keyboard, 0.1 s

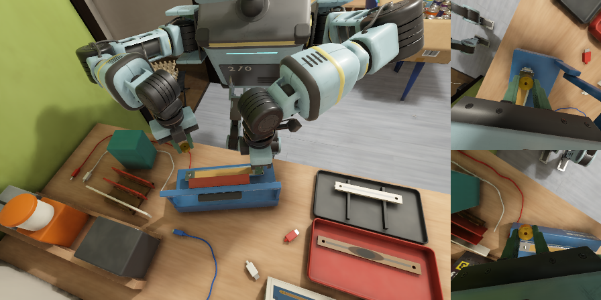R -178 494 356, 0 100 0, 91 0 41, 27. L 33 512 291, 0 100 0, 3 0 -100, 27. Camera 624, -9 82 56, 99 11 0

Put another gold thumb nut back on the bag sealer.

R> x10 L> f1 x10
